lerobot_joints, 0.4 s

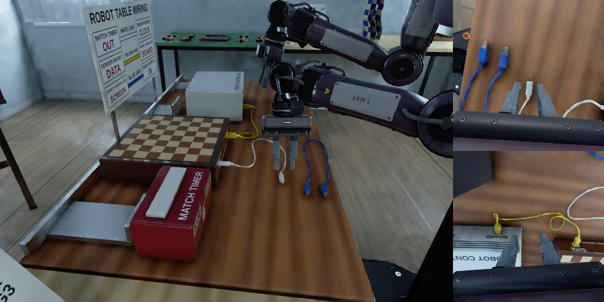R joints 4 -1 16 109 16 -102 137, 471 -335 933, 20 4 -98, -20 98 0, 34. L joints 19 -2 -56 77 20 -106 129, 405 -6 827, -4 31 -95, 99 12 -1, 26. Torso joints 823. Base. Camera 459 613 1216, 12 -86 -50, -99 -14 -1
{"right_j1.pos": 3.5, "right_j2.pos": -1.3, "right_j3.pos": 16.2, "right_j4.pos": 109.0, "right_j5.pos": 15.6, "right_j6.pos": -101.8, "right_j7.pos": 137.1, "right_grip.pos": 31, "left_j1.pos": 19.0, "left_j2.pos": -1.6, "left_j3.pos": -55.6, "left_j4.pos": 77.0, "left_j5.pos": 20.1, "left_j6.pos": -106.4, "left_j7.pos": 129.1, "left_grip.pos": 23, "t1.pos": 822.7, "forward.pos": 0.0, "left.pos": 0.0, "turn_left.pos": 0.0}

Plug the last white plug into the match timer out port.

{"right_j1.pos": 3.5, "right_j2.pos": -1.3, "right_j3.pos": 16.2, "right_j4.pos": 109.0, "right_j5.pos": 15.6, "right_j6.pos": -101.8, "right_j7.pos": 137.1, "right_grip.pos": 31, "left_j1.pos": 18.7, "left_j2.pos": -2.4, "left_j3.pos": -55.4, "left_j4.pos": 75.0, "left_j5.pos": 19.9, "left_j6.pos": -104.2, "left_j7.pos": 128.5, "left_grip.pos": 23, "t1.pos": 822.7, "forward.pos": -0.1, "left.pos": 0.0, "turn_left.pos": 0.0}
